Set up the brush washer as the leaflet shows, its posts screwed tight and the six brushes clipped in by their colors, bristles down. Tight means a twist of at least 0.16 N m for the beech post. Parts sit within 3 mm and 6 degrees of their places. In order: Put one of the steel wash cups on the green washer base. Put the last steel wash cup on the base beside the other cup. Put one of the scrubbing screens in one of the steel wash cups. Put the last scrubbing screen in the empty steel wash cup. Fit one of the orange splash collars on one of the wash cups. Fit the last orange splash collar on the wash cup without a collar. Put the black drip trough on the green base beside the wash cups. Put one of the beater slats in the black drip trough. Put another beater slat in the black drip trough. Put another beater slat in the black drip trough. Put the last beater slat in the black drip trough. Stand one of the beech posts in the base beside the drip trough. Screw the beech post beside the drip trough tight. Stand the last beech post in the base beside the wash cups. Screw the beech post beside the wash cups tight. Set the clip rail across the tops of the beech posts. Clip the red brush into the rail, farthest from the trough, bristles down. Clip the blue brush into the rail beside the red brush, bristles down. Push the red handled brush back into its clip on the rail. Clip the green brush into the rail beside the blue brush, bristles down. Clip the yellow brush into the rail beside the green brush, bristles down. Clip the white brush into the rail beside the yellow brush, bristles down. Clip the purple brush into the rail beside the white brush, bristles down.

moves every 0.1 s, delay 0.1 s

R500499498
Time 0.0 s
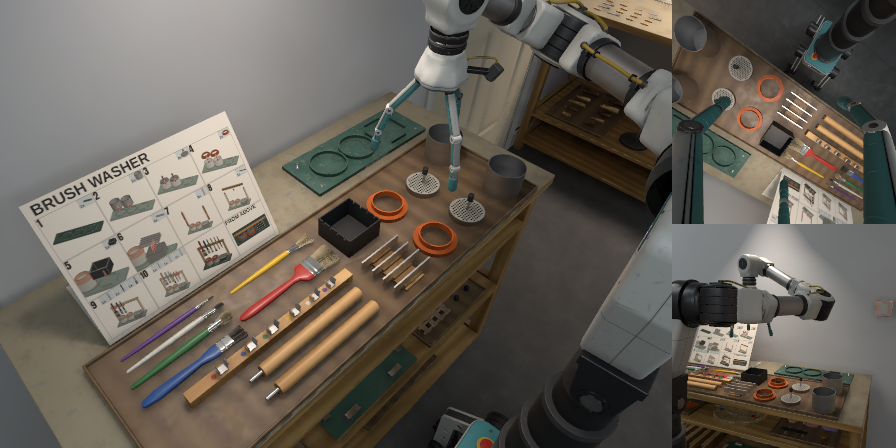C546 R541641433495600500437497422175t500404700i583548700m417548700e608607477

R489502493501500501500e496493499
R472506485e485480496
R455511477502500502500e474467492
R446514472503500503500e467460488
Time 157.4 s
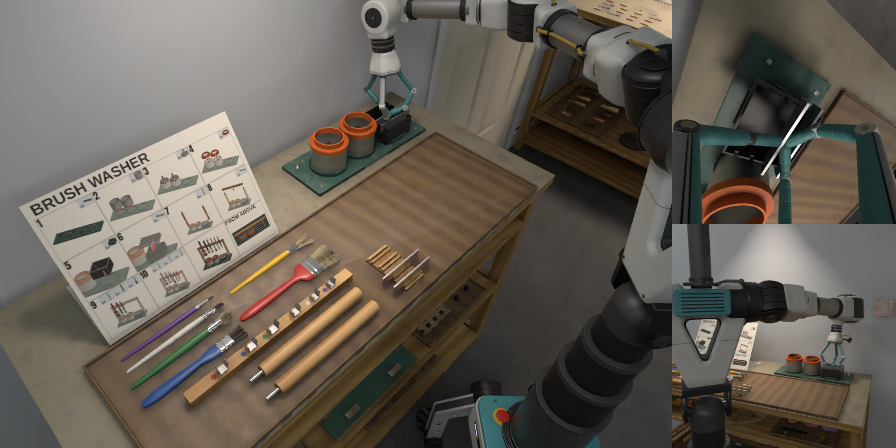C546 R538701541516596477568472432001t500492666i505504666m496504666e606612515

Rt500499500i501500500m499500500
Rt500498500i501501500m498501500
Rt500497500i502501500
Rt500497500i503501500m498501500
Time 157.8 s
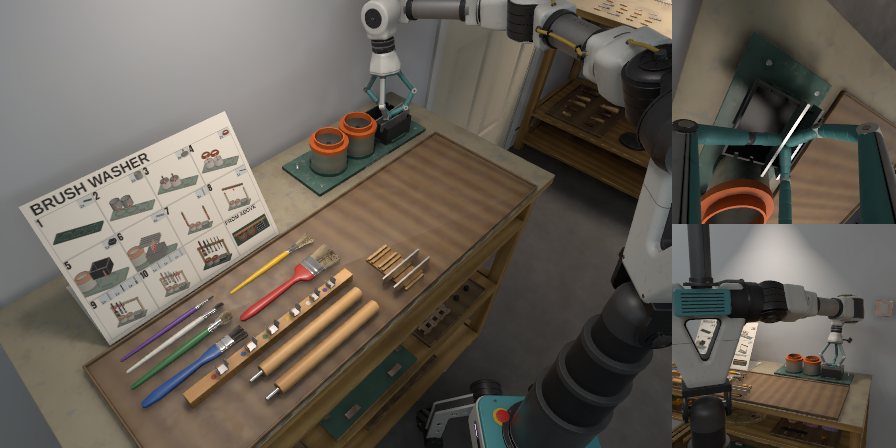C546 R538702541516596477568472432004t500490666i506505666m494505667e606613515

Rt500497500i503501500m497501500
Rt500499500
Ri502501500m496501500
Rt500500501i502501501
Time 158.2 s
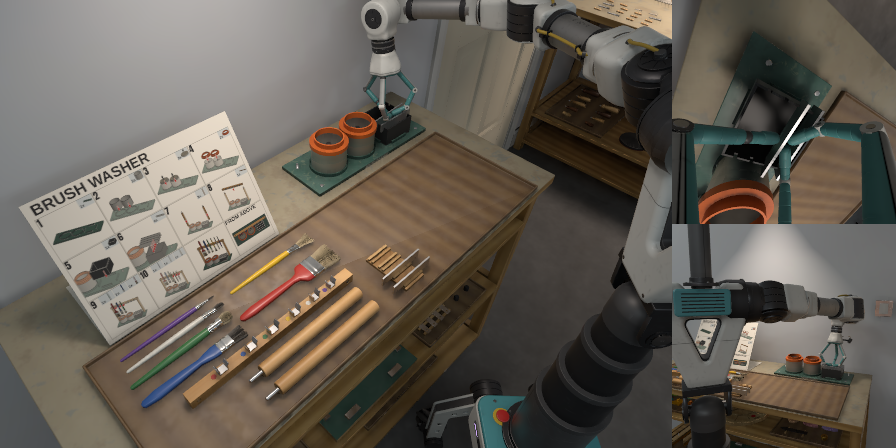C546 R538702542516596477568472432010t500487666i509506666m491506667e606613515

Ri502500501
Rt500499501m499500501
hold
R501497498m499500500
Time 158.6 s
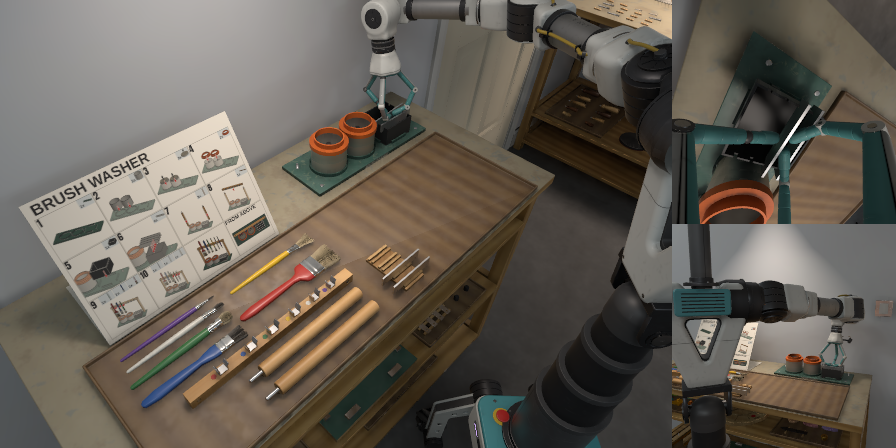C546 R538702542516596477568472432013t500487667i511507667m489507667e606613515

R502497497500501500500
hold
R502497497500502499500
hold
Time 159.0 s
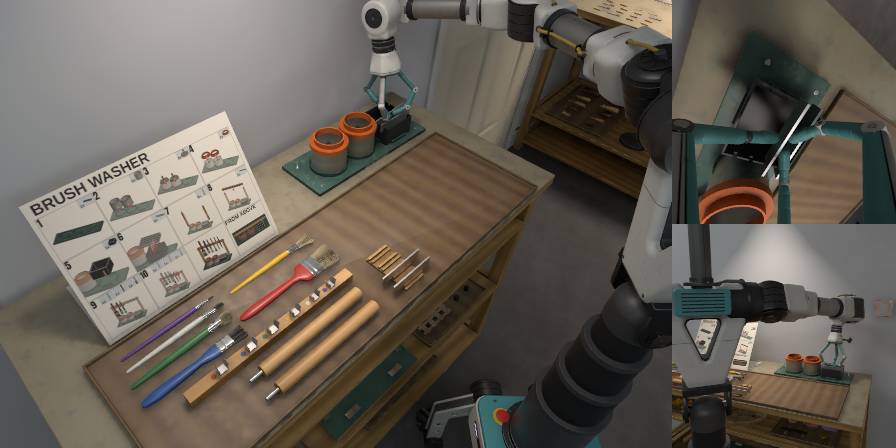C546 R538702541516596477568472432014t500486667i511507667m488507667e606612515

hold
hold
R502498498
Rt500505500i496498500m504498500
hold
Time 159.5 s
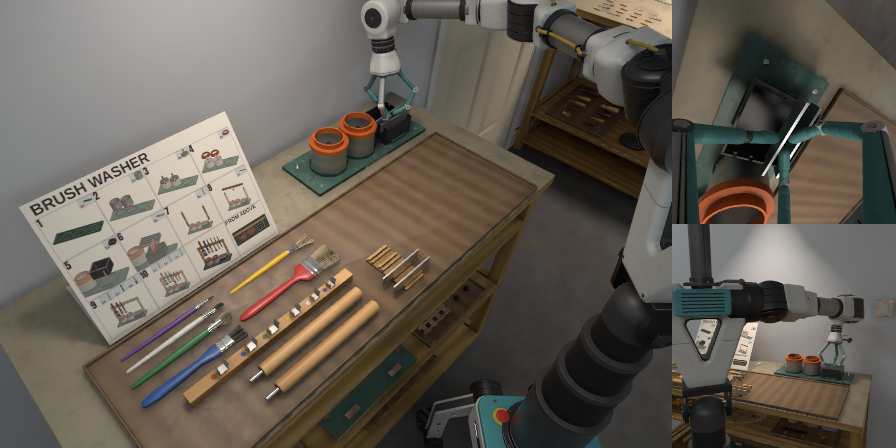C546 R538701541517596476567471431014t500486667i511507667m488507667e606612515

Rt500501500i499499500m501499500
Rt500502498i497498498m503498498
Rt500505496i495496496m505496496
hold
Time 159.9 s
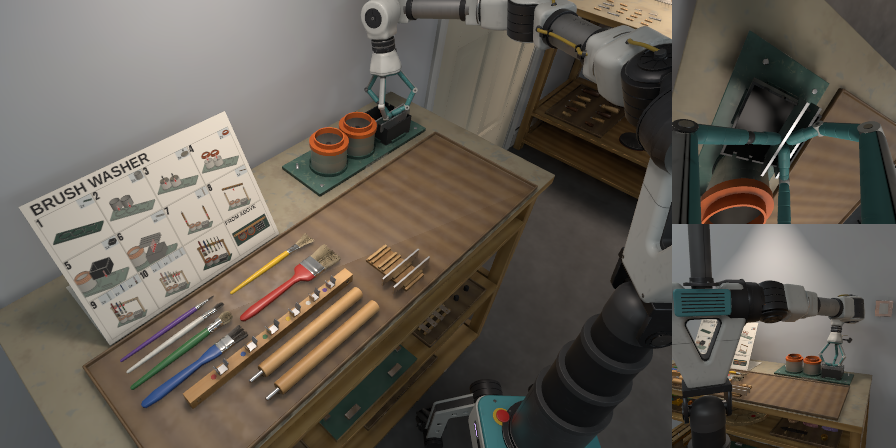C546 R538701541517596476567471431006t500490667i508505667m492505666e606612515

Rt500505498i495497498m504497498
hold
Rm503497499
hold
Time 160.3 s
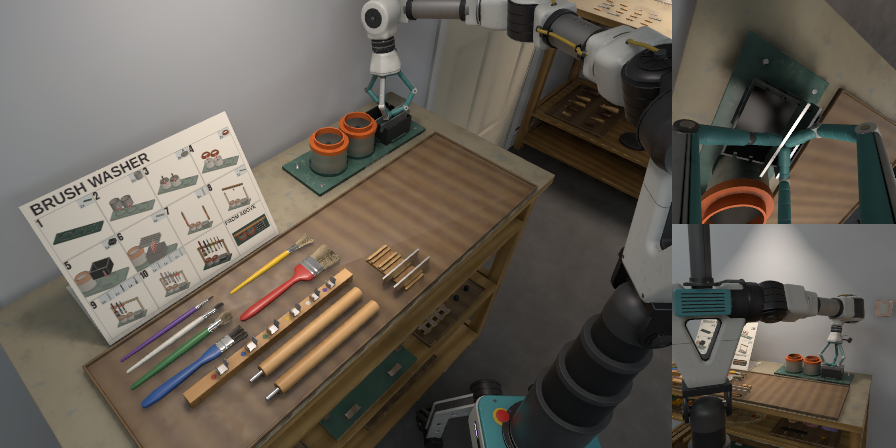C546 R538701541517596476567471431002t500491666i505504666m494504666e606612515

Ri497497498m503498498
Rt500503498i498498498
Rt500503499i498498499m502498499
Ri499498499
Rm501498499
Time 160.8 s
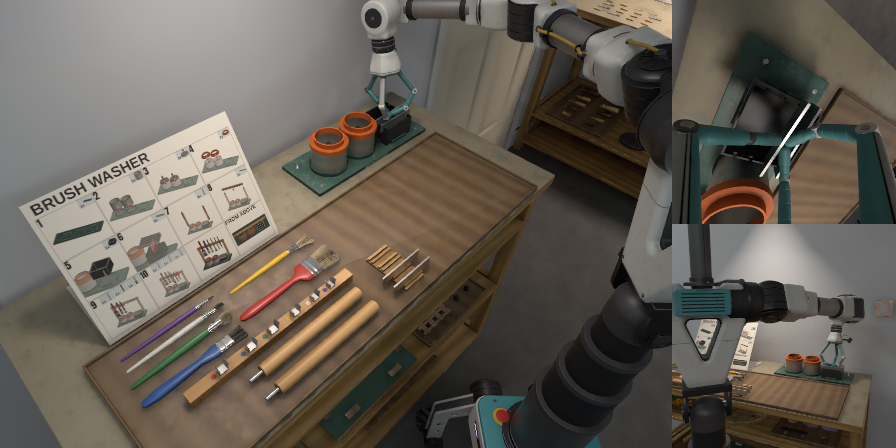C546 R538701541517596476567471431003t500491666i505504666m494504666e606612515

Rm501499499
R501499499501499501500
Rt500502499m500499500
R501499499501498500500
Ri500498500
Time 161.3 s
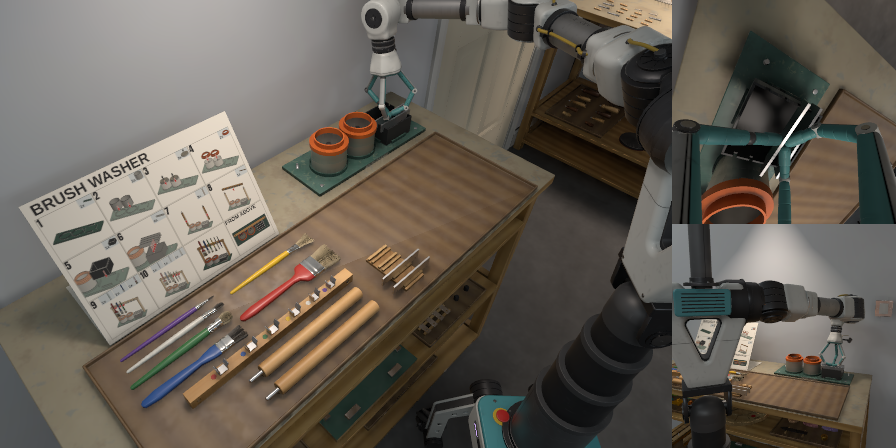C546 R538701541516596477567472431003t500491667i505504666m494505666e606612515

hold
R501499499500499500500
hold
hold
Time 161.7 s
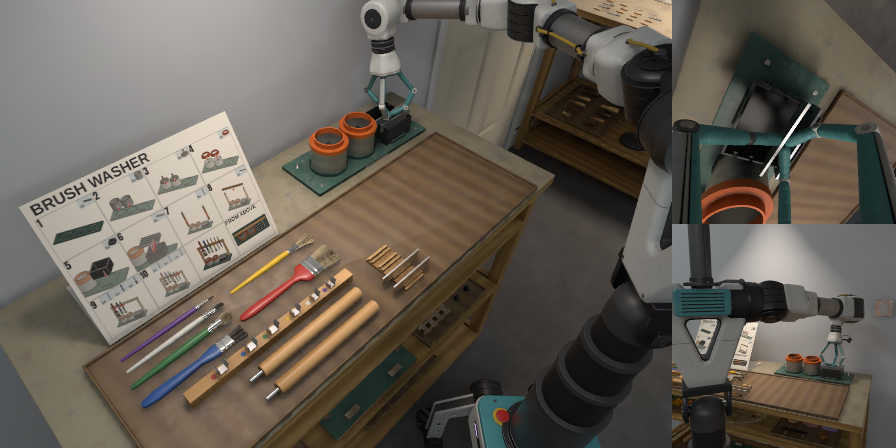C546 R538702541517596478568472432003t500491667i506504666m494505666e606612515

hold
R501499499500499500500
hold
hold
hold
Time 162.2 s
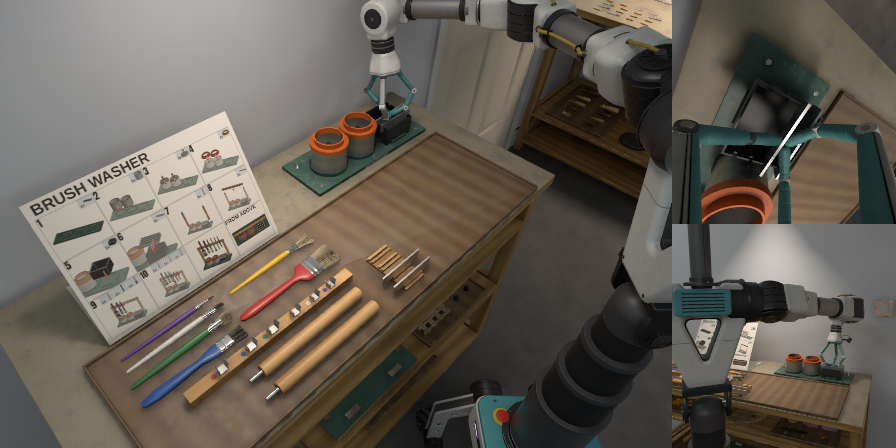C546 R538702541517596478569472433003t500491667i506504666m494505666e606612515

hold
R501498498
Ri500499499
hold
hold
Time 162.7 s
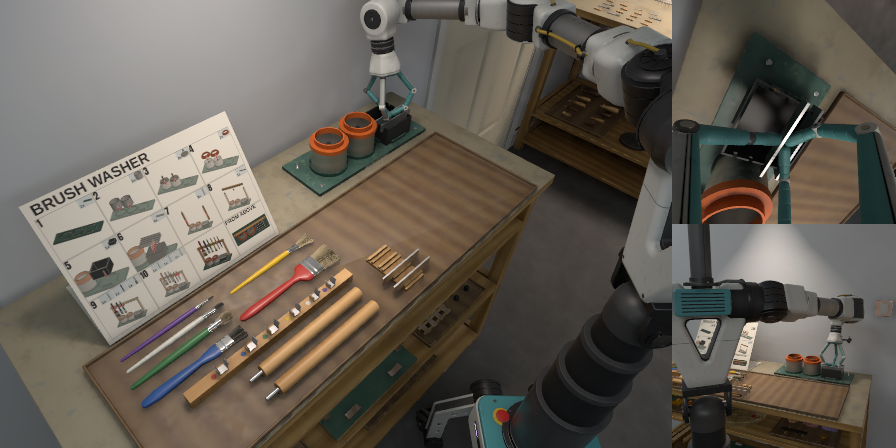C546 R538702541517596478569472433003t500491667i506505666m494505666e606613515

Rt500501500i500499500
Rt500499500i500500501m500499500
Ri501500500m499501500
Rt500498500i501501500m498501500
Rt500498500i502501500m497502500
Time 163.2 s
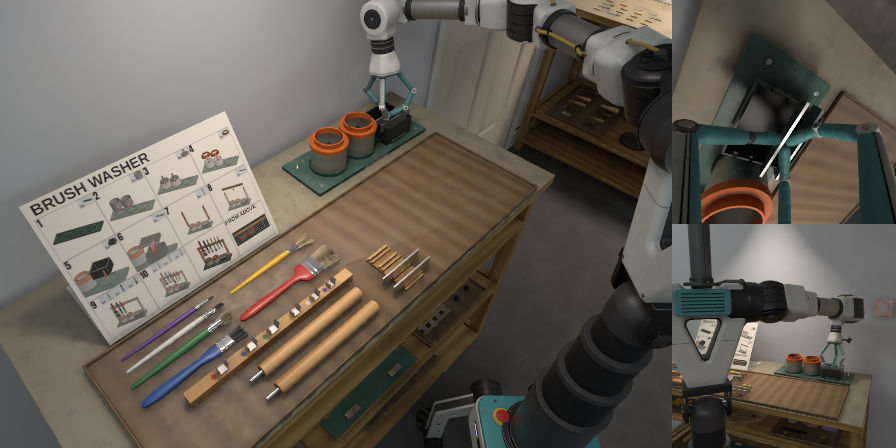C546 R538702541517596478569472433005t500489667i506505667m493505666e606612515

Rt500497500i503502500m497501500
Rt500499500m498501500
Rt500499500i503501500m498501501
R501497498
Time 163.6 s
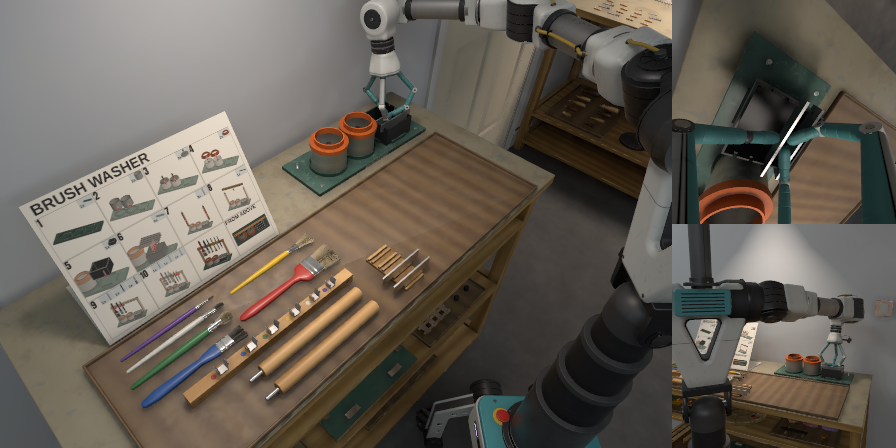C546 R538702541517596478569472433011t500487667i509507667m490506666e606612515

R501495498m498500501
R501492499i501500500
R501488500
R501485500
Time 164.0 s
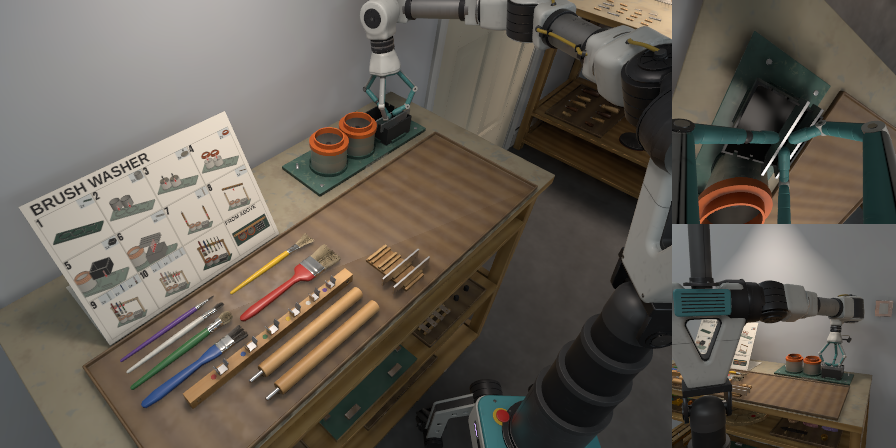C546 R538701541517596478569472433014t500486667i511507667m488507667e606612515

R500484500
R500486500
hold
hold
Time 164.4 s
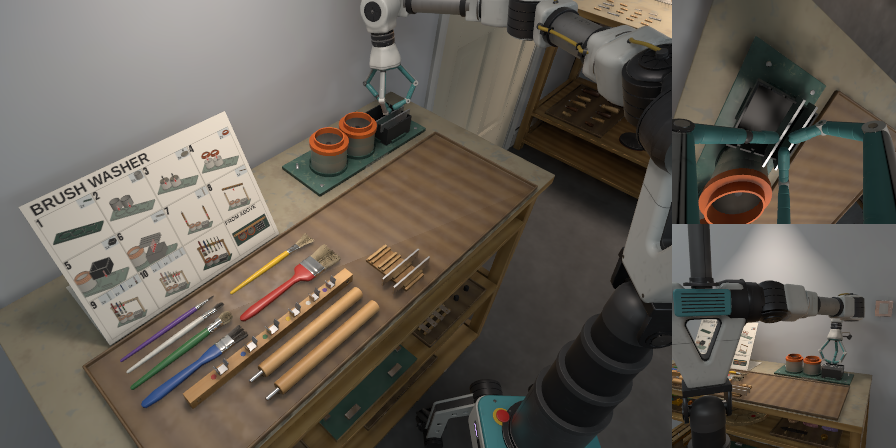C546 R538697542517596478569472433014t500486667i512507667m488507667e606611515

hold
hold
R503493497
R505487495
R508479491
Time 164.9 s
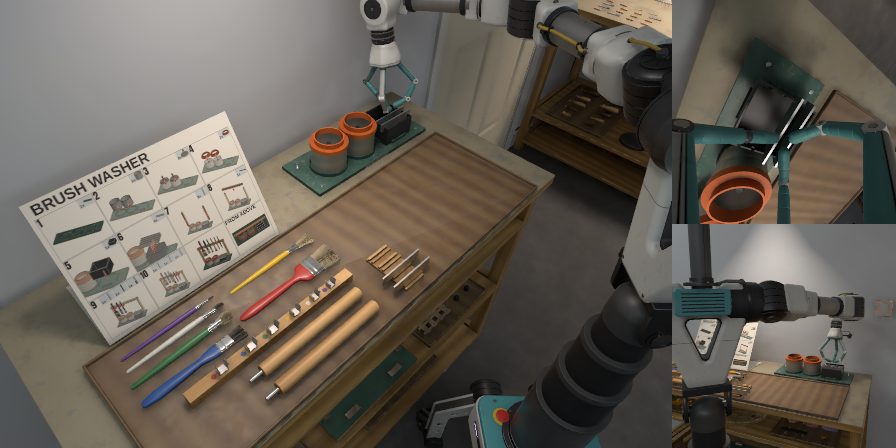C546 R538695542517596478569472433014t500486667i512507667m488507667e606611515

R511475486
R514477475501500501500
R516482464502500502500
R520490451503500503500
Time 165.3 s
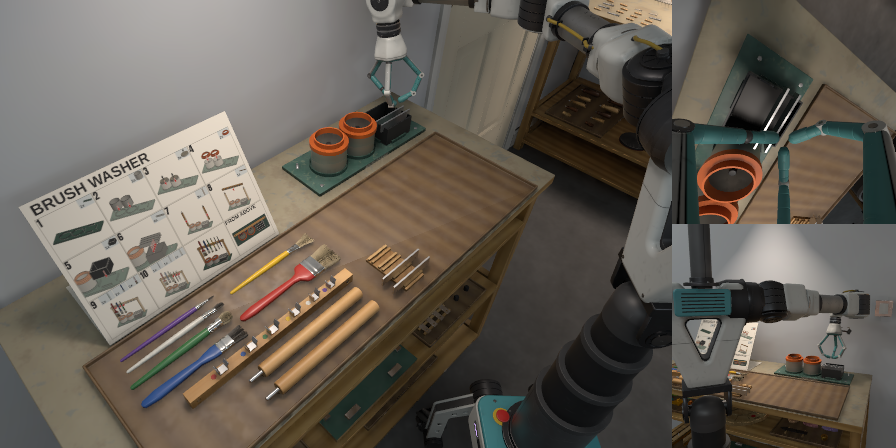C546 R541689537517596479569473433014t500486667i512507667m488507667e612608517

R522496441503500504500
R523500436503500504500
R522500435503500504500
R518500435503500504500
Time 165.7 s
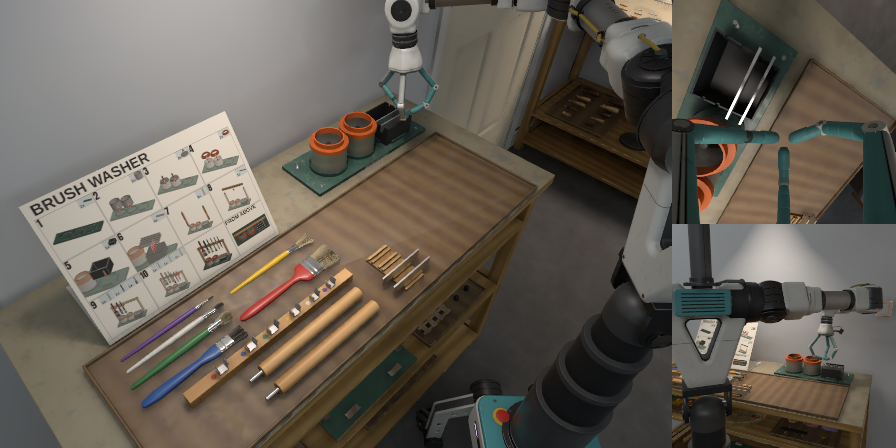C546 R547688520513598483570479432014t500486667i512507667m488507667e626602518

R513500435502500504500
R507500434502500503500
R502500434501500503500
R496501433501500502500
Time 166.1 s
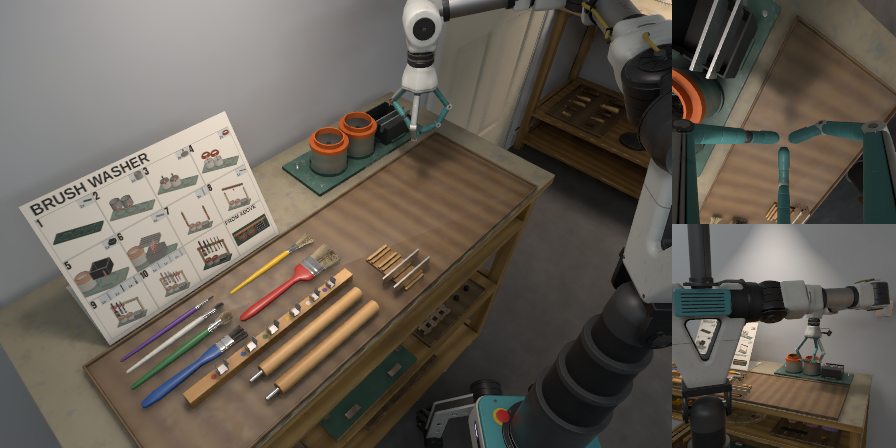C546 R551688500508599487571485431014t500486667i512507667m488507667e633598518

R491502432501500502500
R489503431501499502500
R489504431502499502500
R488504431502500502500
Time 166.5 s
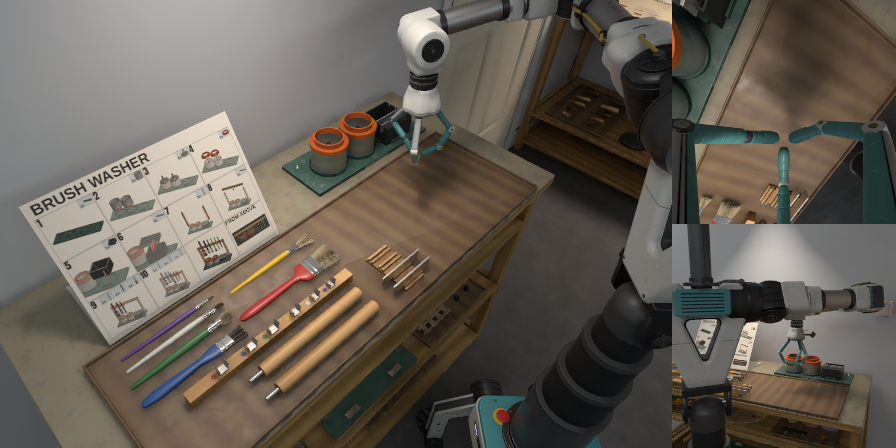C546 R548689478506599489572488431014t500486667i512507667m488507667e627601518

R487503430502500502500
R487502430502500502500e452521493
R487502430502500502500
R488502431502500502500
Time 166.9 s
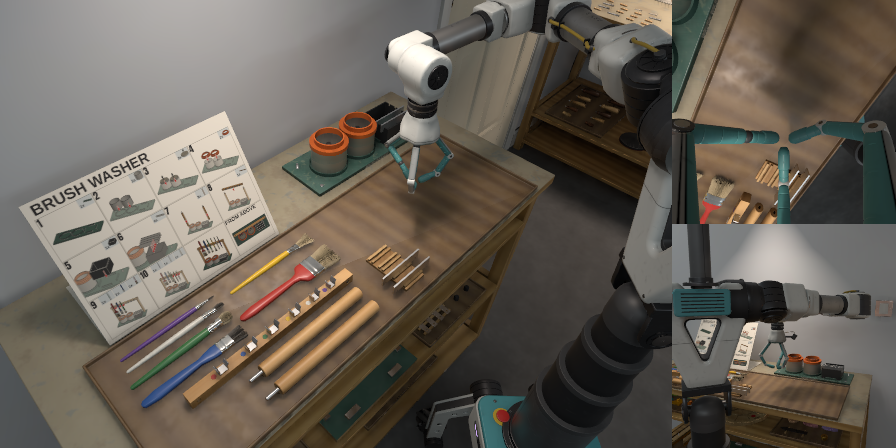C546 R544691457504600491572491431014t500486667i512507667m488507667e613608517

R487502432502500503500
R487503432
R486504432502500503500
R488508437
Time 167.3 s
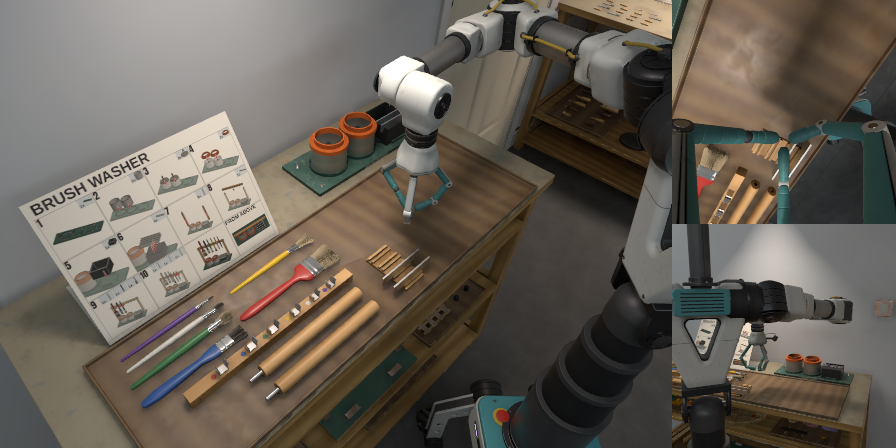C546 R540692435502600493572494431014t500486667i512507667m488507667e594616511

R491513444
R495520459501500501500
R498525473
R499525485
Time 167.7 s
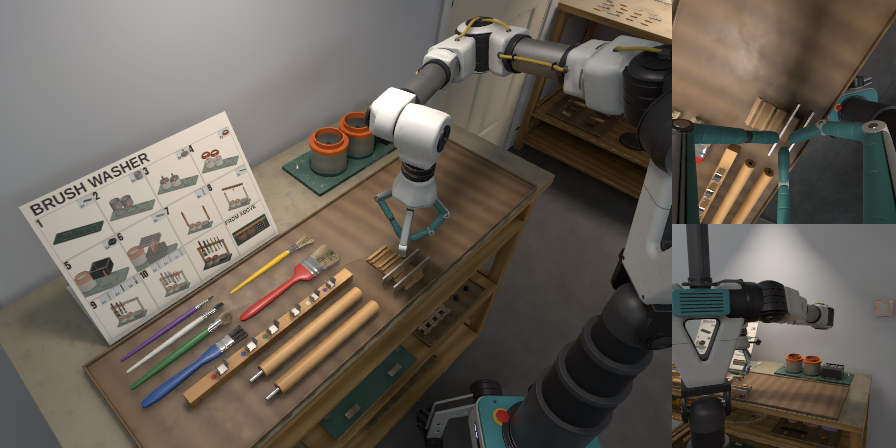C546 R537697418500600495572496431014t500486667i512507667m488507667e577623500

R500521491
R500513495
hold
hold
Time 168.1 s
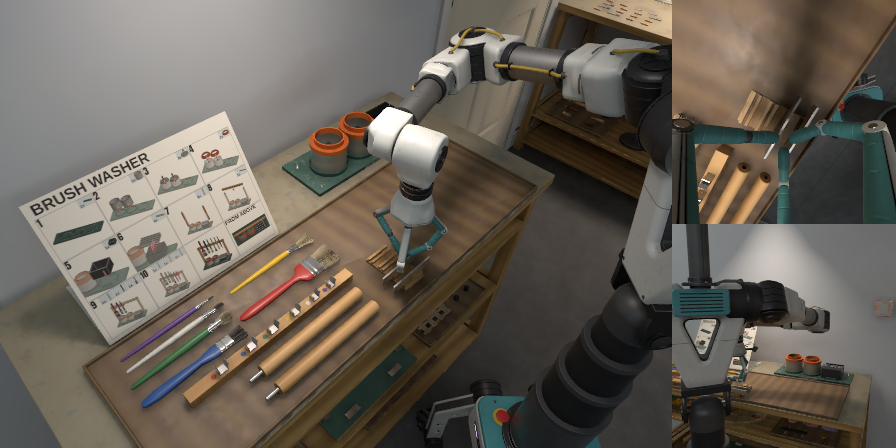C546 R536704416500600495572497431014t500486667i512507667m488507667e575628497

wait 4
R501499500
hold
hold
hold
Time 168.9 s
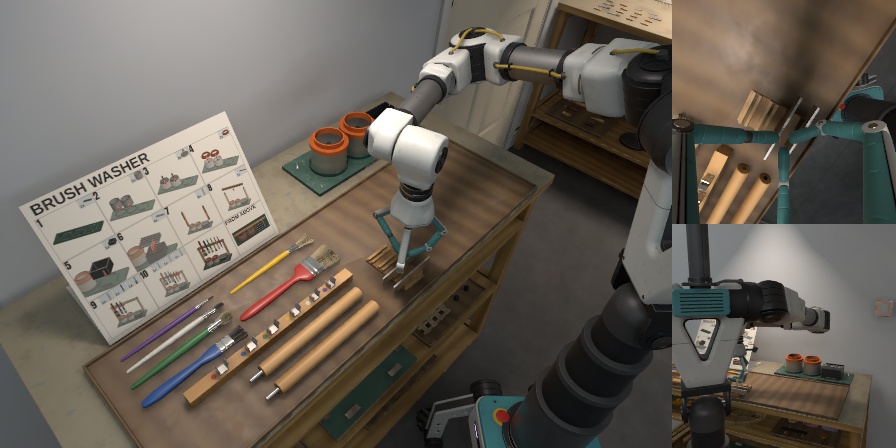C546 R536704416500600495572497431014t500486667i512507667m488507667e575628498

R500501499
R500504499e502497502
R500508499
R500510499
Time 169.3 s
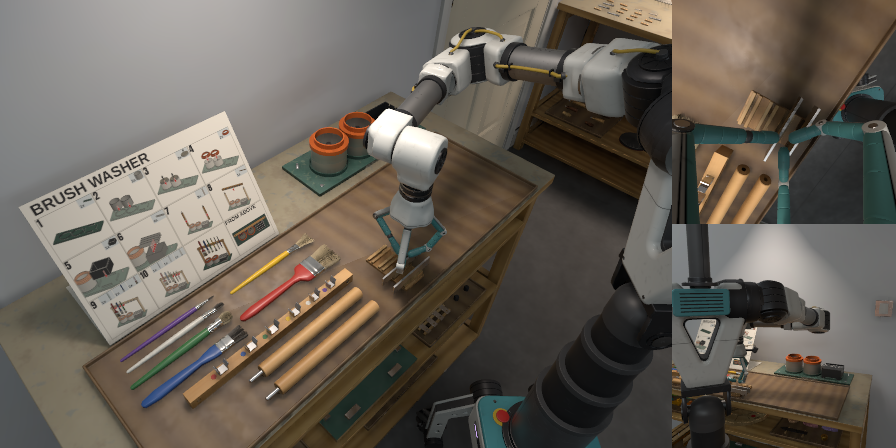C546 R536705416500600495572497431014t500486667i512507667m488507667e575628498

R501509499
R501507499
R501504499
hold
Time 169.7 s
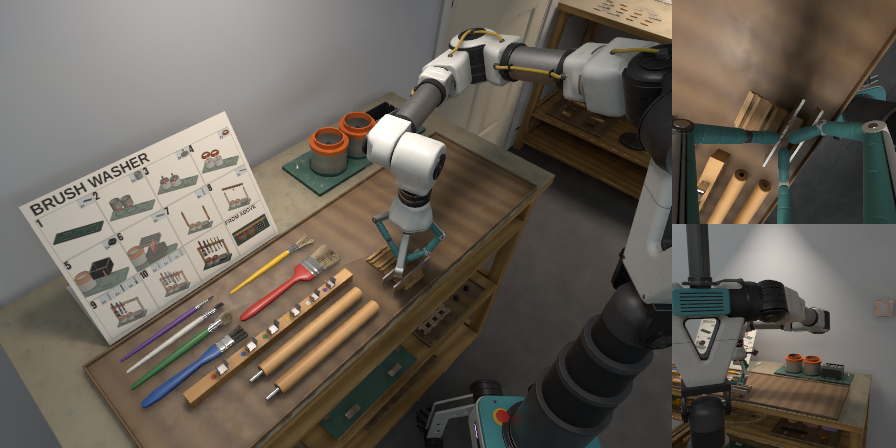C546 R536708416500600495572497431014t500486667i512507667m488507667e575628497

hold
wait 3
R501501498
R501502498
R501505498
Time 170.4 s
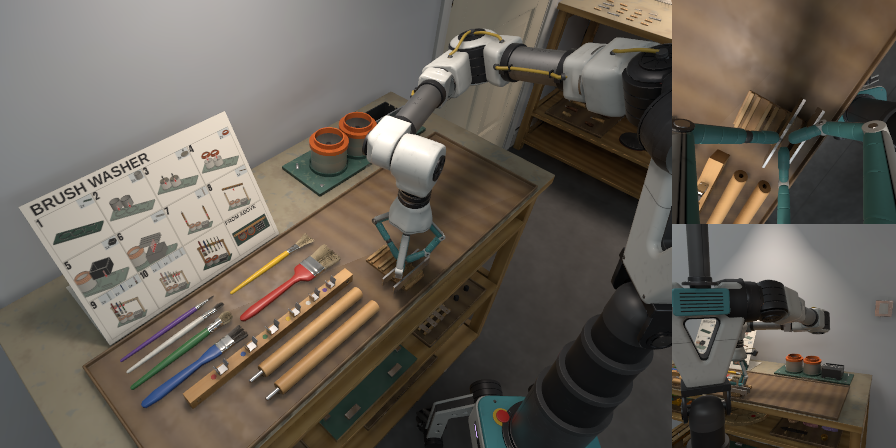C546 R536708416500600495572497431014t500486667i512507667m488507667e575628497

R500505498
R500506499
R500506499
R501505500
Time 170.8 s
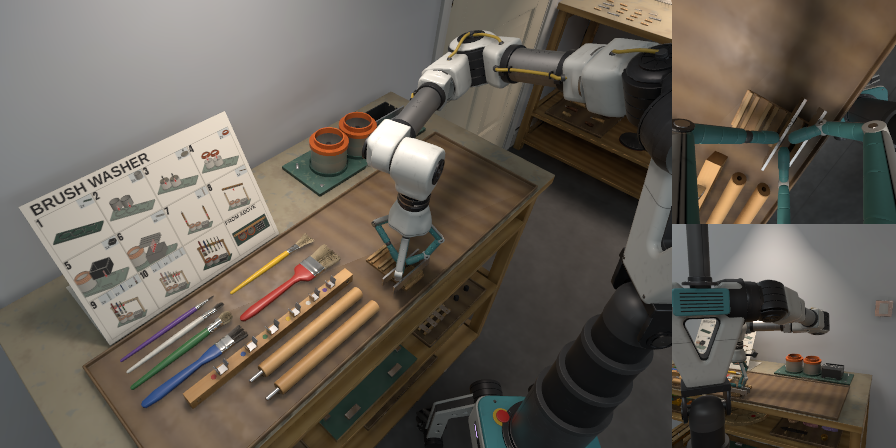C546 R536710416500600495572497431014t500486667i512507667m488507667e575629497

R501504499
hold
hold
R501499499
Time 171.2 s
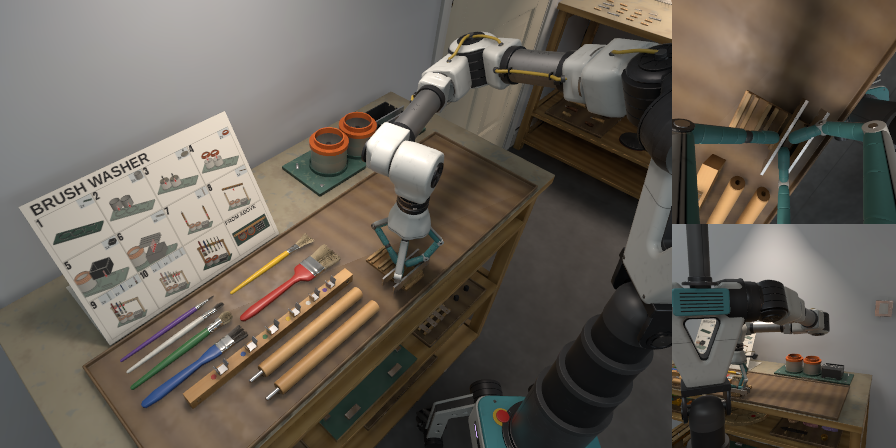C546 R536712416500600495572497431014t500486667i512507667m488507667e575630497

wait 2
Rt500505500i496498500m504498500
R501499499
Ri496498500m504498500
Rt500501499i498498499m502499499
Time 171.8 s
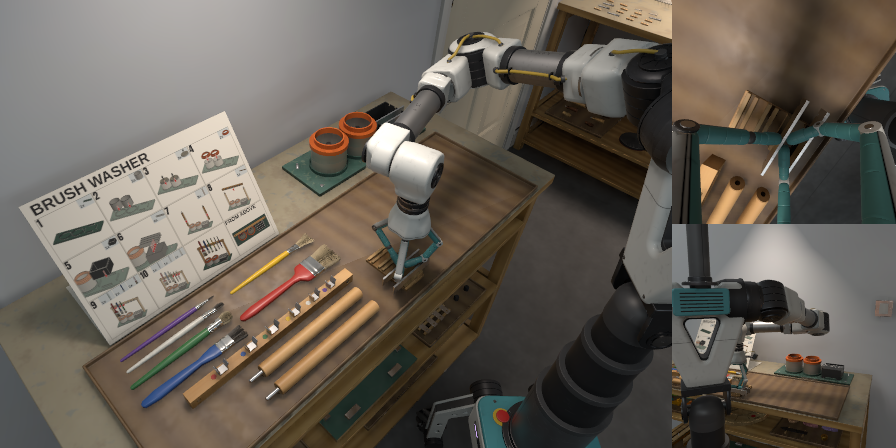C546 R536712416500600495572497431007t500490668i508505667m491505668e575630497

Rt500504497i496497497m505497497
Rt500506496i495496496m506496496
hold
Rt500506497i495496497m504496497
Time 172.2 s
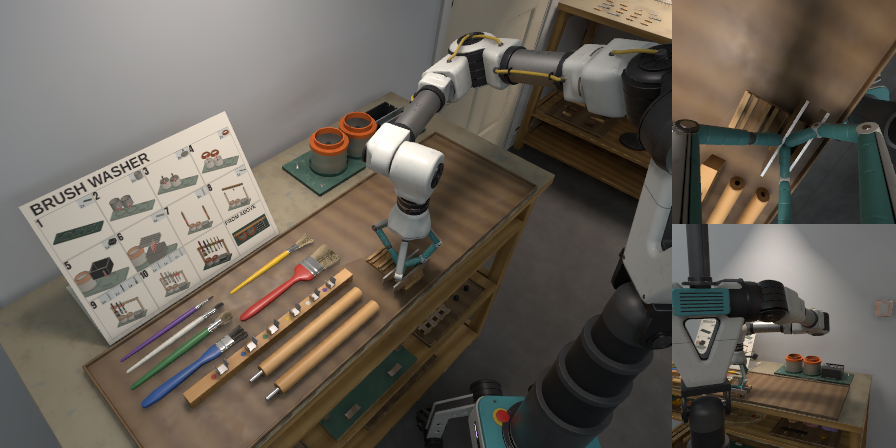C546 R536712416500600495572497431003t500491666i506505666m494505666e575630497

Ri495496498m504496498
Ri496496498
Rt500505498
Ri497496498m503496498
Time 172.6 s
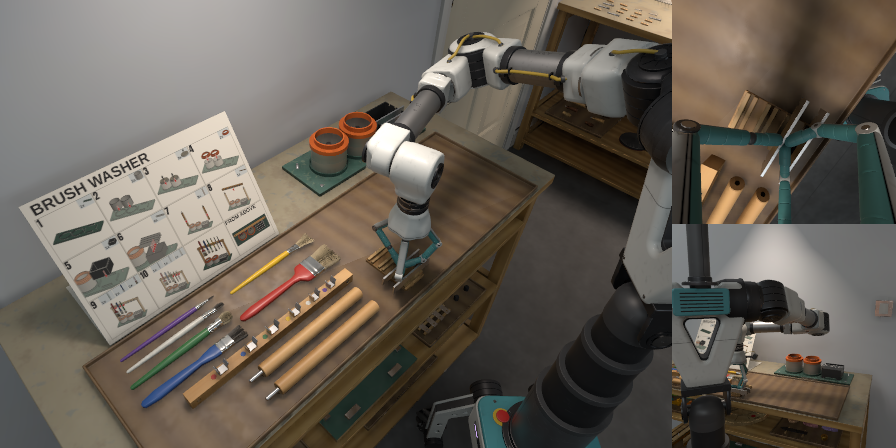C546 R536712416500600495572497431002t500492666i506504666m494505666e575630497

Rt500504498m502496498
Ri498497499m501496499
Rt500503499i499497499m500497499
Ri500498499
R501498499m499497499
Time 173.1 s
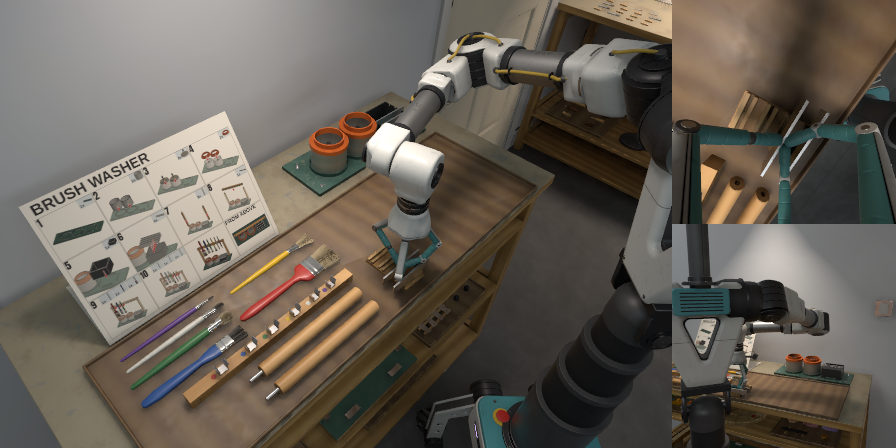C546 R536712416500600495572497431002t500491667i506504666m495504667e575630497

R501496499t500503499i501498500
hold
R501496499
Rt500503498i500498499
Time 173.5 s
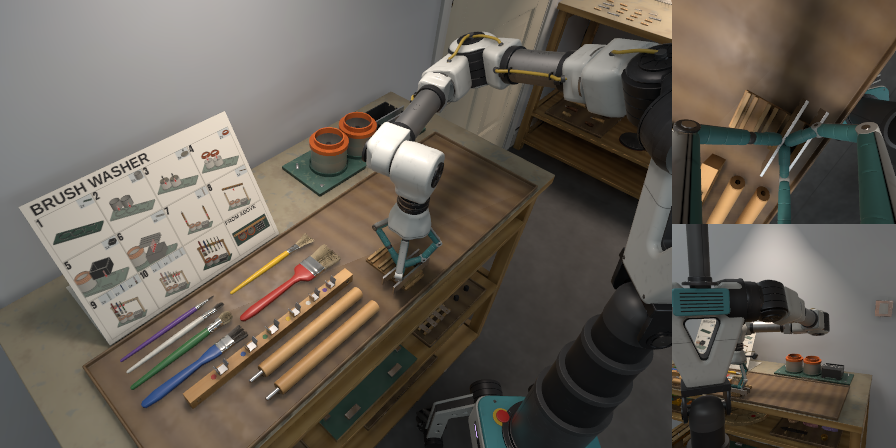C546 R536712416500600495572497431003t500491667i506504667m494504667e575630497

hold
hold
R501493498
R501487498t500505497i499497499m501497499
